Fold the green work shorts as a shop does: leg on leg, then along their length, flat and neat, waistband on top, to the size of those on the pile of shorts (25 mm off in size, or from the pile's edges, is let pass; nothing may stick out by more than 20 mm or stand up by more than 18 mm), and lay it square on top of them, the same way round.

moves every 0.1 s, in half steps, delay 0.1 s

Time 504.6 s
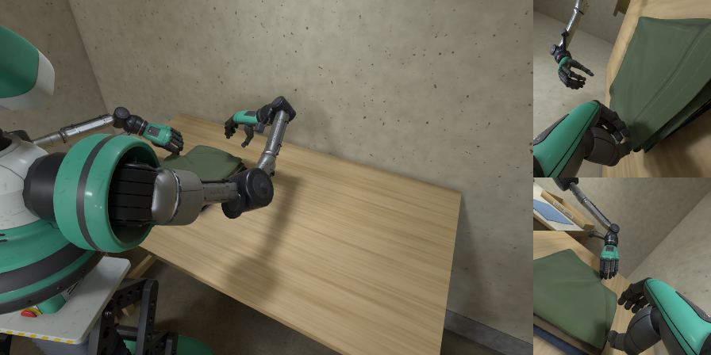C539 R475652489469593518418464545044t515517624i521577626m504577625r488577622l472579609e488628394 L412676508535585539411518541006t515464624i521443625m504442625r488442622l472440609e329624434

L502514502
L500512502
L500506502i500500501
hold
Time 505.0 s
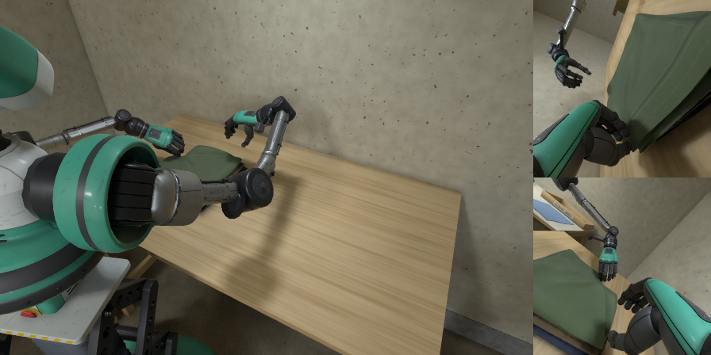C539 R475652489469593518418464545044t515517624i521577626m504577625r488577622l472579609e488628394 L412678508535585540411518541006t515464624i521443625m504442625r488442622l472440609e331625434

Lt500501500
hold
Li501499500
hold
Li501498500
L500500502
L500490502
L500478502
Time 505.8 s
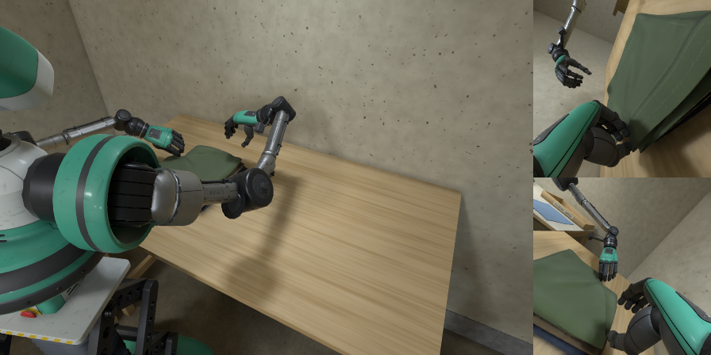C539 R475652489469593518418464545044t515517624i521577626m504577625r488577622l472579609e488628394 L412678508535585540411518541006t515464624i522443625m504442625r488442622l472440609e331625434

L500468498i499499500
L502462488498502502500i499500500
L507458480496502504500e480478509
L509458472494502508500i500501500
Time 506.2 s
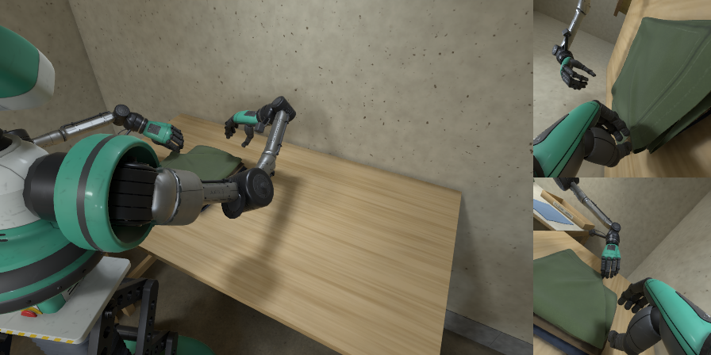C539 R475652489469593518418464545044t515517624i521577626m504577625r488577622l472579609e488628394 L412672508535585539411518541007t515464624i521442625m504442625r488442622l472440609e328623435

L513464466492504508500
L517474459490504508500
L522482451488504508500
L524488443488504510500
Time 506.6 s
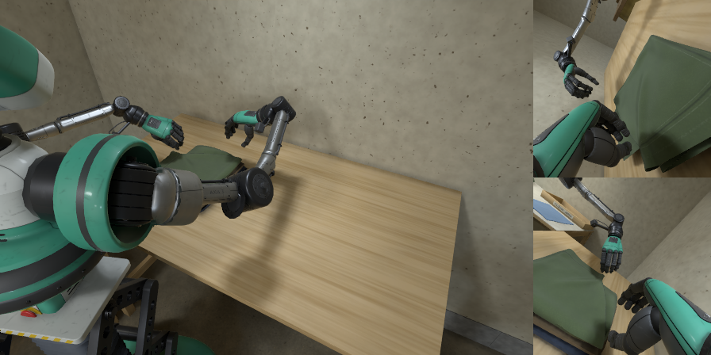C539 R475652489469593518418464545044t515517624i521577626m504577625r488577622l472579609e488628394 L415665500531589533411515542006t515464624i521443625m504442625r488442622l472440609e325619436

L528490435488504510500
L532490427488504510500
L535492423486504510500
L537494421486504512500e510488506
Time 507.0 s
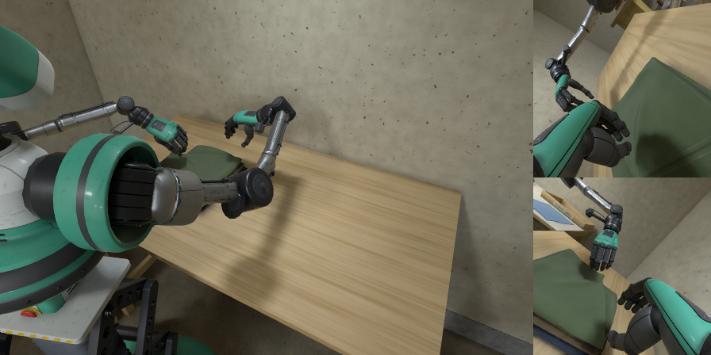C539 R475652489469593518418464545044t515517624i521577626m504577625r488577622l472579609e488628394 L421663487525594524411513544006t515464624i521443625m504442625r488442622l472440609e324618437

L539496421486504512500e516488507
L537498423488504510500e518492505
L536500425488504510500
L534502427490504510500
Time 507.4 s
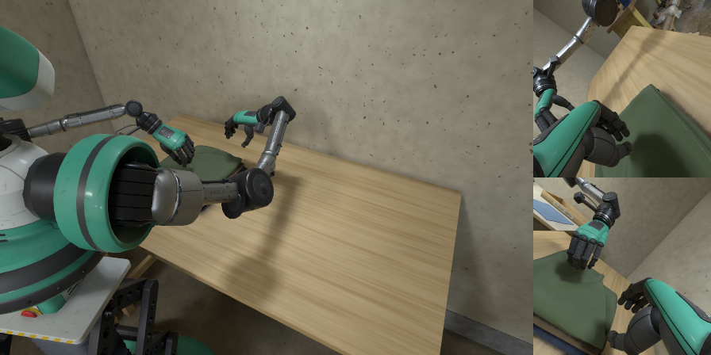C539 R475652489469593518418464545044t515517624i521577626m504577625r488577622l472579609e488628394 L428662470518597514411510545006t515464624i521443625m504442625r488442622l472440609e327616438

L534504429490504510500
L532506433492504510500
L528508439492504508500
L524510447492502506500
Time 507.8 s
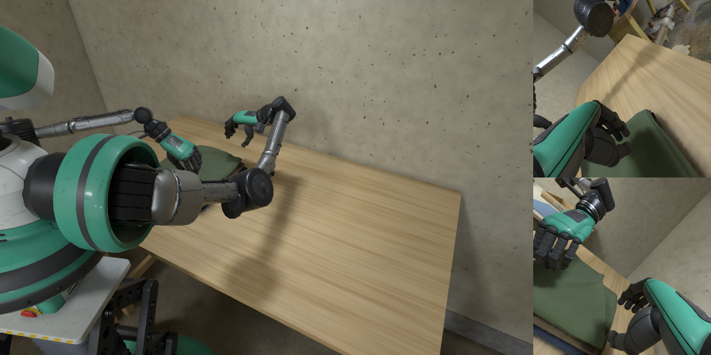C539 R475652489469593518418464545044t515517624i521577626m504577625r488577622l472579609e488628394 L436663455511599507412507547006t515464624i521443625m504442625r488442622l472440609e333616438

L522514453494502506500
L517520461496502506500e518502499
L513522468496500502500e512504498
L507516482
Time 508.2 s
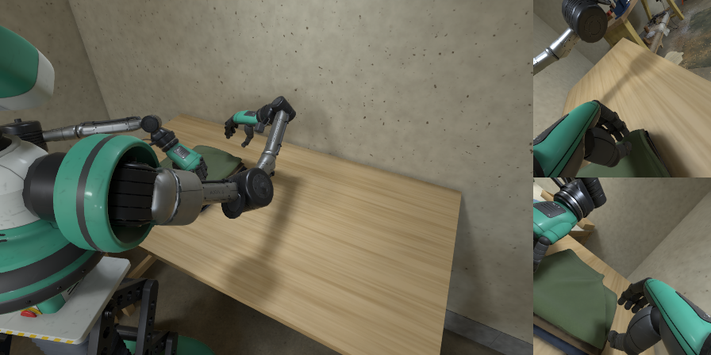C539 R475652489469593518418464545044t515517624i521577626m504577625r488577622l472579609e488628394 L440667444506600502413505548006t515464624i521443625m504442625r488442622l472440609e337617437

L502506492498500500500
hold
hold
L498506502
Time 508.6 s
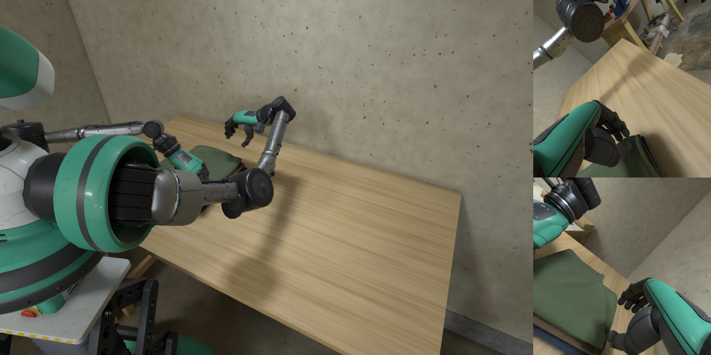C539 R475652489469593518418464545044t515517624i521577626m504577625r488577622l472579609e488628394 L441669442506600500412505548006t515464624i521443625m504442625r488442622l472440609e338618437

L498516502
L498522500
L500520498
L500520500
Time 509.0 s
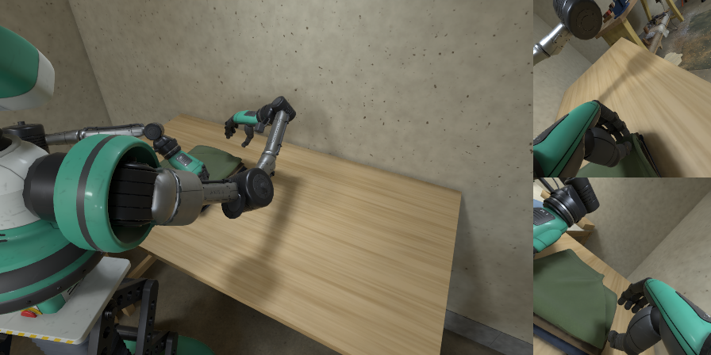C539 R475652489469593518418464545044t515517624i521577626m504577625r488577622l472579609e488628394 L441672442506600500412505548006t515464624i521443625m504442625r488442622l472440609e338619436

L500518500
L500516500
L500514498
L500514498
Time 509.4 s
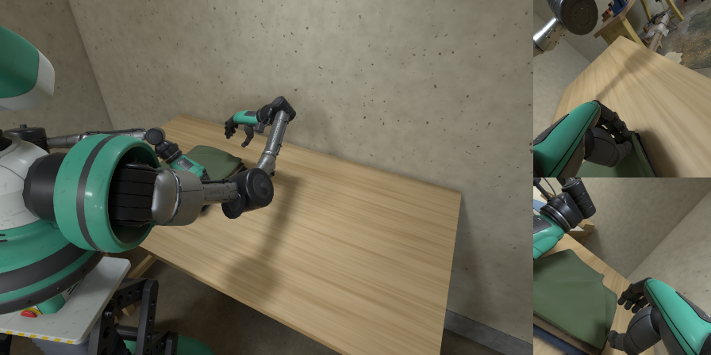C539 R475652489469593518418464545044t515517624i521577626m504577625r488577622l472579609e488628394 L441675442506600500413505548006t515464624i521443625m504442625r488442622l472440609e339621435

L500512500
L500510500t501500500
L498510500
hold
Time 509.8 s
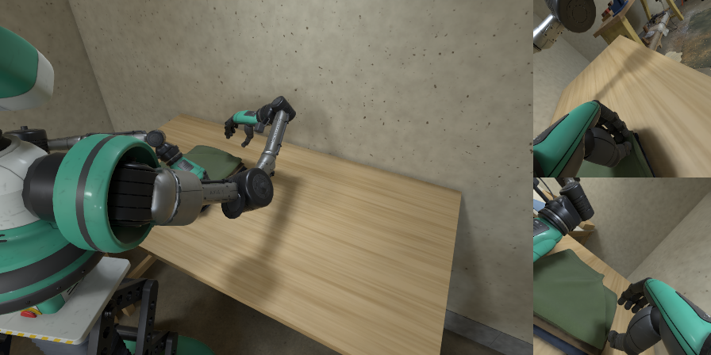C539 R475652489469593518418464545044t515517624i521577626m504577625r488577622l472579609e488628394 L441677442507600500412506548006t515464624i521443625m504443625r488442622l472440609e339622435

Lm500500501
Lt501499501
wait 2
L500512502
L500514502
